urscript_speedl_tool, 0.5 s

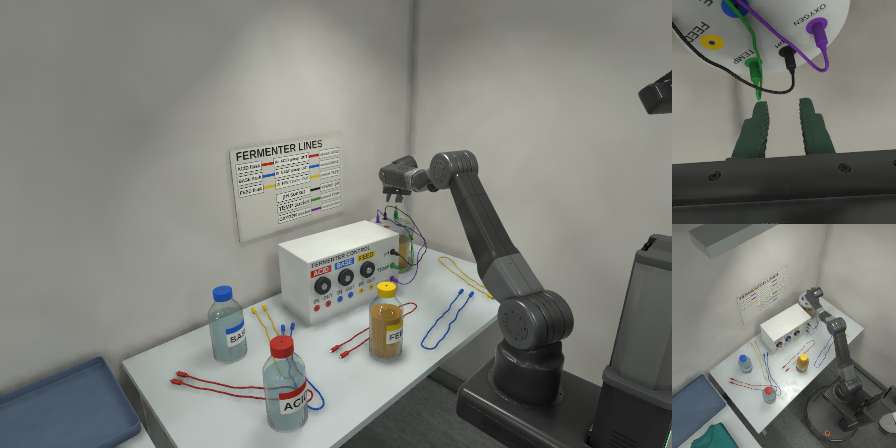R 220 468 1606, -10 72 69, -99 -11 -3, 27. Base. Camera 1537, -1 33 94, 100 3 0

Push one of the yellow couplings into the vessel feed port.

speedl(in_tool([0.021, -0.039, -0.002, 0.09, 0.10, 0.69]), a=5)
rq_move(192)
set_base([0.000, 0.000, 0.000])
